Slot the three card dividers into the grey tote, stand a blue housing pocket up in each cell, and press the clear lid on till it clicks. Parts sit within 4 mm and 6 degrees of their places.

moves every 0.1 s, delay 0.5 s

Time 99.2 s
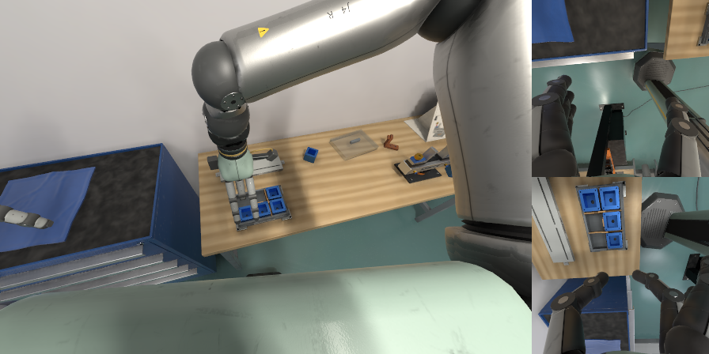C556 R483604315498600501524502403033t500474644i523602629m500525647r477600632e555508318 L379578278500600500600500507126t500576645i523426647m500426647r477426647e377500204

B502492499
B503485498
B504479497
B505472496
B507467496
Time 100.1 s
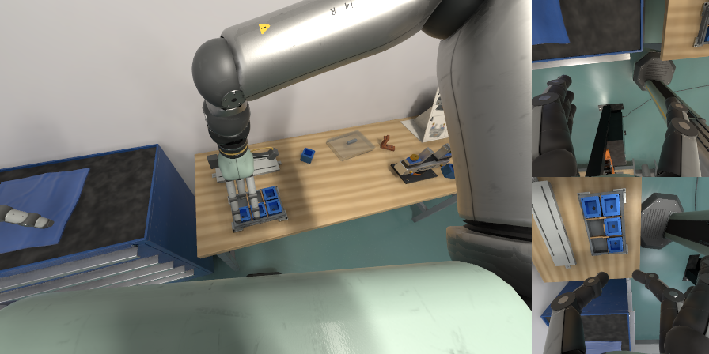C556 R484604315498600501524501403033t500474644i523602629m500525647r477600632e557508318 L380578278500600500600500507126t500576645i523426647m500426647r477426647e378499204

B511443492
B512439492
B512436492
B513435491
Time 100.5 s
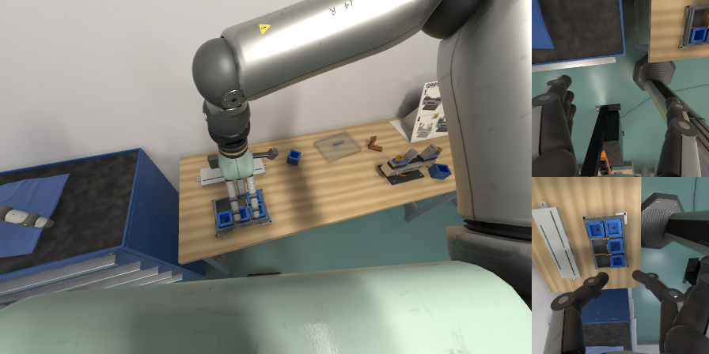C556 R483604315498600501524501403033t500474644i523602629m500525647r477600632e559508319 L379578278500600500600500507126t500576645i523426647m500426647r477426647e380500205

B513433491
B514430491
B514430491
B514428490
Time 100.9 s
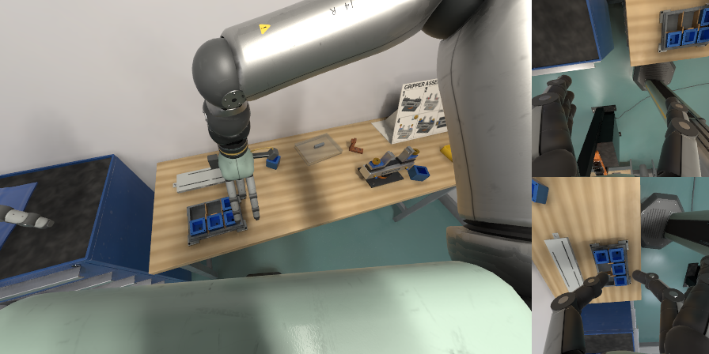C556 R483604315498600501524501403033t500474644i523602629m500525647r477600632e560508319 L379578278500600500600500507126t500576645i523426647m500426647r477426647e381500205

B514428490
B514429491
B514431491
B514431491
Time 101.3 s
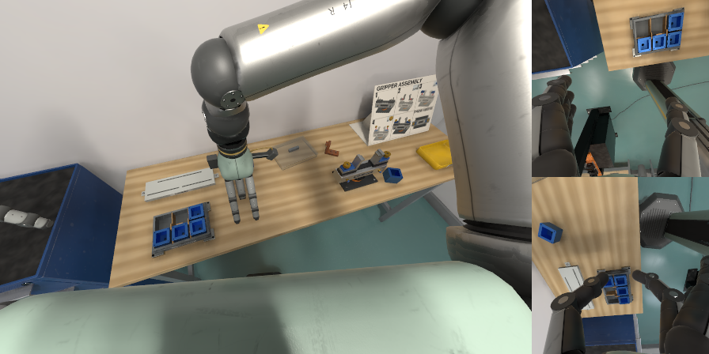C556 R483604315498600501524501403033t500474644i523602629m500525647r477600632e555508318 L379578278500600500600500507126t500576645i523426647m500426647r477426647e377500204

B513433491
B512436492
B512440492
B512444492
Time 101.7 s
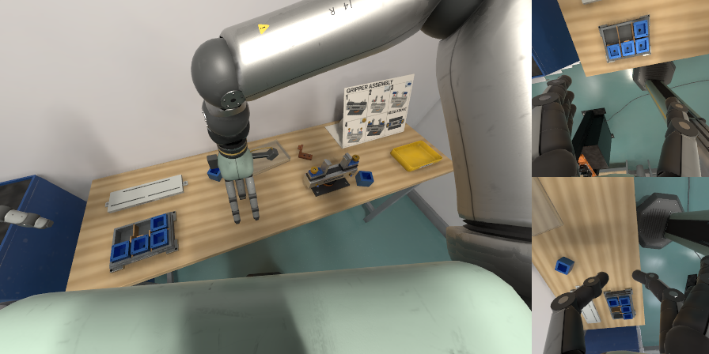C556 R483604315498600501524501403033t500474644i523602629m500525647r477600632e558508318 L379578278500600500600500507126t500576645i523426647m500426647r477426647e380500205

B510448493
B509451494
B509457495
B508463495
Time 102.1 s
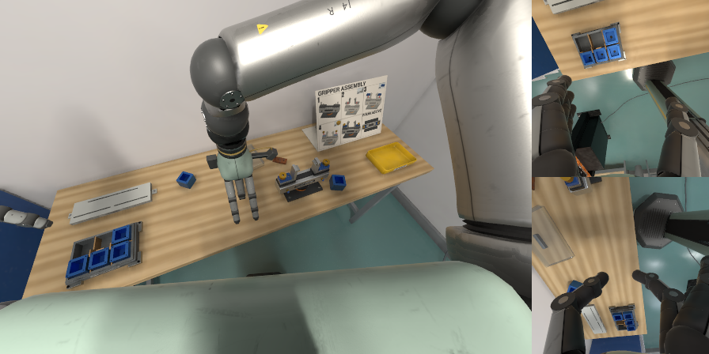C556 R483604315498600501524501403033t500474644i523602629m500525647r477600632e554508318 L379578278500600500600500507126t500576645i523426647m500426647r477426647e376500204

B507468495
B505472496
B504479497
B503485498
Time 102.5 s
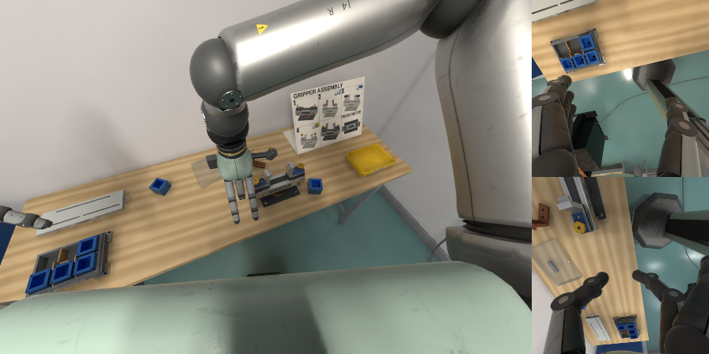C556 R482604315498600501524501403033t500474644i523602629m500525647r477600632e556508318 L379578278500600500600500507126t500576645i523426647m500426647r477426647e378500204

B502491499
hold
hold
R500495499
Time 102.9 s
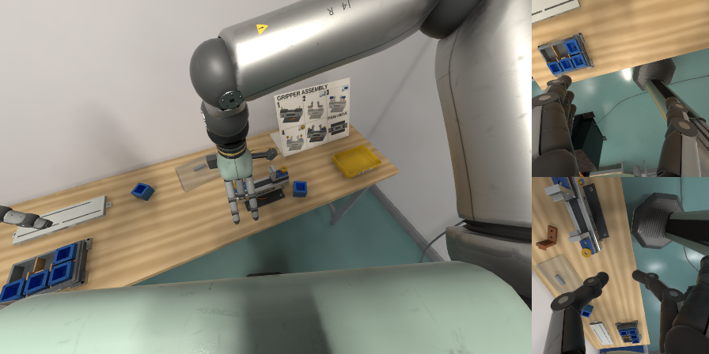C556 R482604315498600501524501403033t500474644i523602629m500525647r477600632e555508318 L379578278500600500600500507126t500576645i523426647m500426647r477426647e377500204

R503491500
R511488504
R519488509500501500500
R529492515500503500500
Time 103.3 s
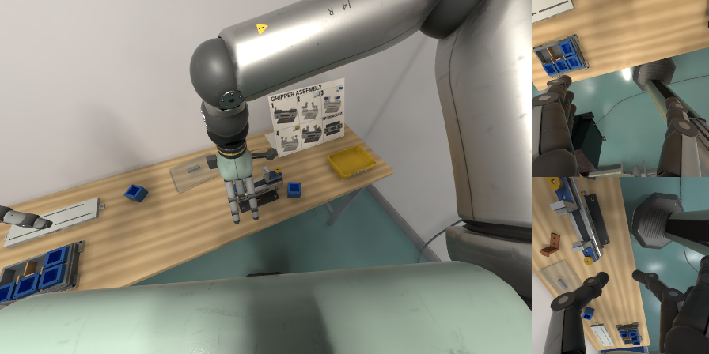C556 R482604315498600501524501403033t500474644i523602629m500525647r477600632e554508318 L379578278500600500600500507126t500576645i523426647m500426647r477426647e376500204

R539498520500504500500
R546500525500504500500e539493492
R549499528500504500500e538489487
R547497527500504500500e536495488
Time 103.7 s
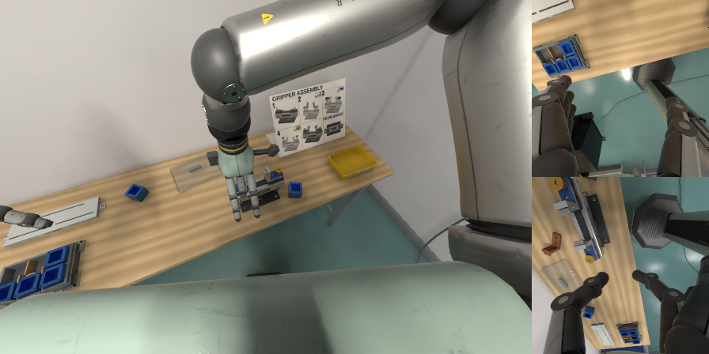C556 R486600317498600501524502403033t500474644i523602629m500525647r477600632e560506317 L379578278500600500600500507126t500576645i523426647m500426647r477426647e377500204

R542499522499504499500e530502492
R535503519500504499500
R529508517
R524515514500502500500
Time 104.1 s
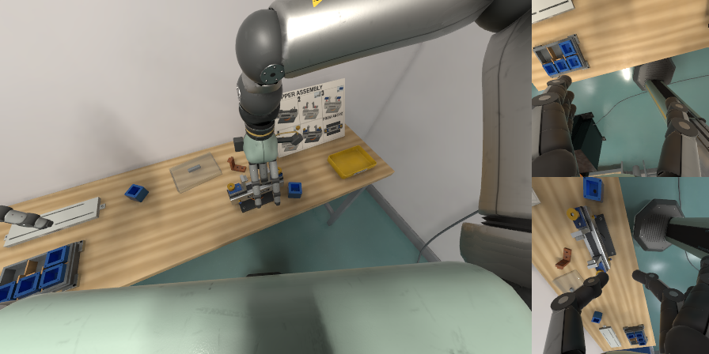C556 R502599327498600501518501402033t500474644i523602629m500525647r477600632e576504313 L379578278500600500600500507126t500576645i523426647m500426647r477426647e377500204

R521523512500503499500
R518530510500504499500
R514535509500503500500
R513543506500504500500
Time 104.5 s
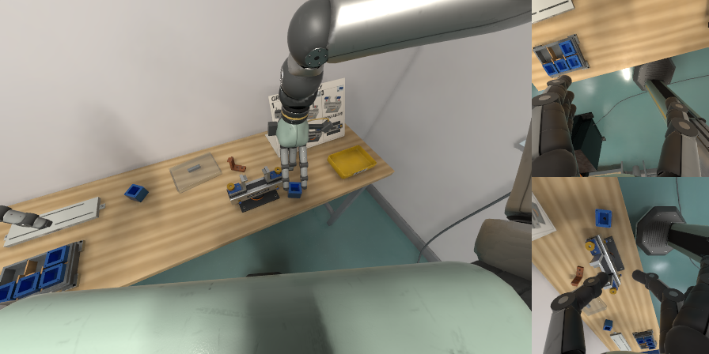C556 R520600338499600501513501401033t500474644i523602629m500525647r477600632e587506311 L379578278500600500600500507126t500576645i523426647m500426647r477426647e376500204

R512548505501504500500
R510554504501504500500
R509556503500505500500
R507556501500505500500
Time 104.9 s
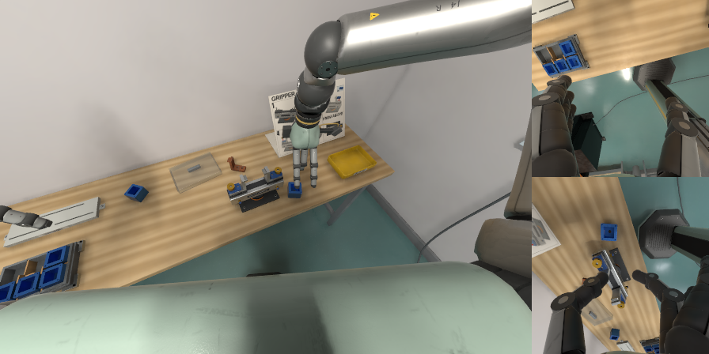C556 R527611342499600500508500400033t500474644i523602629m500525647r477600632e591514314 L379578278500600500600500507126t500576645i523426647m500426647r477426647e376500204

R505552499501504500500
R503543498501503500500
R501532498e491519506
R500520499
